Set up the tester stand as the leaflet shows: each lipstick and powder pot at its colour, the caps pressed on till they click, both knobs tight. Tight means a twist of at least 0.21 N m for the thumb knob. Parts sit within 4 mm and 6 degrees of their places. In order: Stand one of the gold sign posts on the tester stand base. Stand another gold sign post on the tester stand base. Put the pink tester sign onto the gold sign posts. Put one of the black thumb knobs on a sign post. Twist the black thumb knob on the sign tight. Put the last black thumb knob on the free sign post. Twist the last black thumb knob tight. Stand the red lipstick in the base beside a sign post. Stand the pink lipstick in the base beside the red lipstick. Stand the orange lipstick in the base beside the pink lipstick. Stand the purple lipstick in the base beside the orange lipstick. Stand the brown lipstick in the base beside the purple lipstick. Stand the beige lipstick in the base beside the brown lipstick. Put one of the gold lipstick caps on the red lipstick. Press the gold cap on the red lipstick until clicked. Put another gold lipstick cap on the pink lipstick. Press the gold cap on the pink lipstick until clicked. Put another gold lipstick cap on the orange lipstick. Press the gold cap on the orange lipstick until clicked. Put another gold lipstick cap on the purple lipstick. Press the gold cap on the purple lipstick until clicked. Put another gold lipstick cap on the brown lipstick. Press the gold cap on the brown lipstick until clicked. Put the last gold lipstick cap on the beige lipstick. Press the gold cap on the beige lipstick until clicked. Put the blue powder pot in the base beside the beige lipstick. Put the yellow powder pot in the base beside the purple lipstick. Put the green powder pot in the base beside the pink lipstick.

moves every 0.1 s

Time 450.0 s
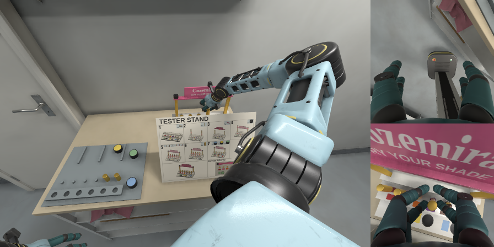C545 R532631413481585550594501535006t519487630i519509629m481516631r481484631e575540331 L414640253500600500563500577112t519566631i519434631m481434631r481566631e400588177 E450545

R501503501
R501507500
R500513499
R500517498
R500519498
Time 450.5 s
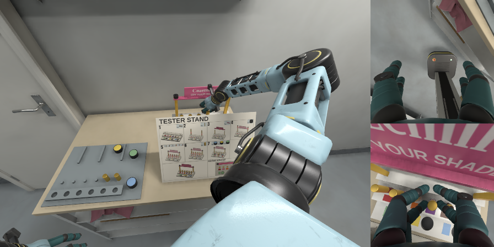C545 R532636413480584550594501535006t519487630i519509629m481516631r481484631e575544332 L414640253500600500563500577112t519566631i519434631m481434631r481566631e400588177 E450545

R500516499
R500512499
hold
hold
hold
hold
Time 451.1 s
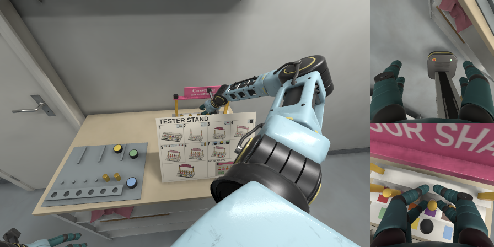C545 R532640413480584550594501535006t519487630i519509629m481516631r481484631e575548333 L414640253500600500563500577112t519566631i519434631m481434631r481566631e400588177 E450545

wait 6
Ri500501500m500495498
Rt500496501i500505501m500499499r500501499
Rt500491501i500512502m500505500r500495500
Rt500489501i500514502m500508500r500492500
Rt500492501m500508500r500492500
Rm500505500r500495500
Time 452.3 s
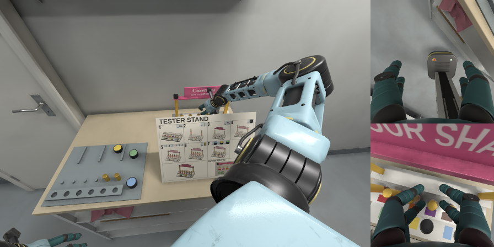C545 R532640413480584550594501535029t519477631i519522631m481523631r481477631e575548333 L414640253500600500563500577112t519566631i519434631m481434631r481566631e400588177 E450545

hold
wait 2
R500497498
R500493498
R500486497
R501481496
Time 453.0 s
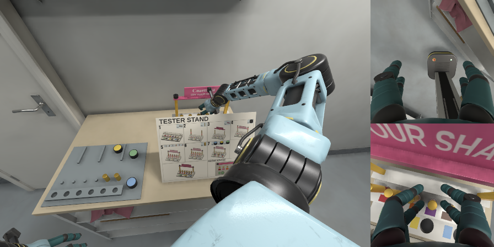C545 R532638413480584550594501535031t519476631i519524631m481524631r481476631e575546332 L414640253500600500563500577112t519566631i519434631m481434631r481566631e400588177 E450545

R501483496
R501489497
hold
hold
hold
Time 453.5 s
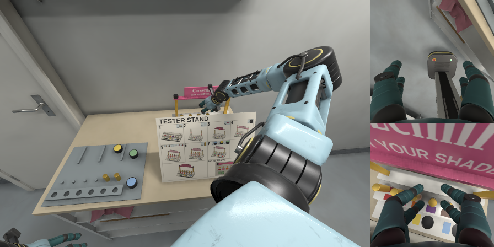C545 R532634413480584550594501535031t519476631i519524631m481524631r481476631e576543332 L414640253500600500563500577112t519566631i519434631m481434631r481566631e400588178 E450545

R499498498t500505500i500495500m500496500r500505500
hold
R499498497t500505500i500495500m500496500
Rt500505500i500495500m500496500r500505500
Rt500505500i500495500m500496500r500505500
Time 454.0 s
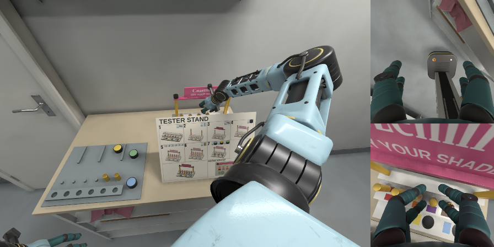C545 R532634412480584550594501535021t519482631i519519631m481520631r481481631e576542332 L414640253500600500563500577112t519566631i519434631m481434631r481566631e400588177 E450545

Rt500505500i500495500m500496500r500505500
Rt500505500i500495500m500496500r500505500
Rt500505500i500495500m500496500r500505500
R500501499t500505500i500495500m500496500r500505500
R500502499t500505500i500495500m500496500r500505500
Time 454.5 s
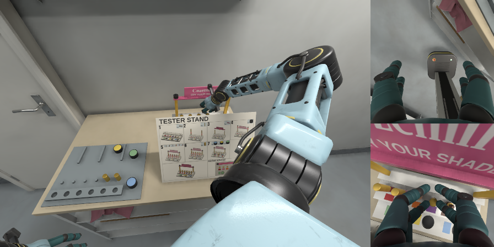C545 R532634412480584550594501535006t519490631i519512631m481515631r481488631e575543332 L414640253500600500563500577112t519566631i519434631m481434631r481566631e400588177 E450545

R500504499t500505500i500495500m500496500r500505500
R500504498t500505500i500495500m500496500r500505500
R500505498i500495500m500498500r500505500
R500506498t500503499i500496498m500497499r500503499
R500506498t500507497i500490495m500492497r500508496
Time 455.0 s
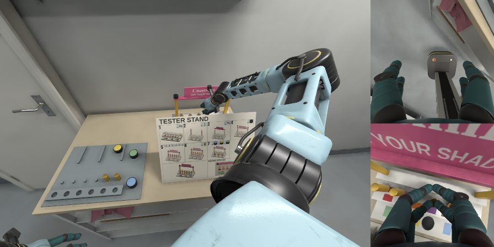C545 R532636412480584550594501535000t519494632i519507632m481511631r481493631e575544332 L414640253500600500563500577112t519566631i519434631m481434631r481566631e400588178 E450545

R500508498
R500508499t500506497i500491496
R501507500
hold
hold
